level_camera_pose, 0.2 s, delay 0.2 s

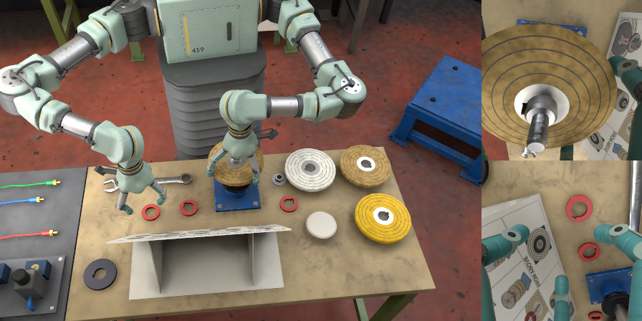R -263 988 601, 0 100 0, 63 0 78, 78, tips 0 -47 147, 41 23 146, -40 23 147. L 5 974 699, 2 100 -3, 66 -3 -75, 142, tips 0 62 150, 85 -41 138, -81 -38 140. Base. Camera 1936, 0 80 59, 100 0 0
R434747400500600500563500578078t500500500i500500500m500500500 L501743425502600497566497425142t500500500i500500500m500500500 B500500500

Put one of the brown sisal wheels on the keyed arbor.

Rt500501500m500500499 L501744425502600497566497425113t500515497i474507510m526506508
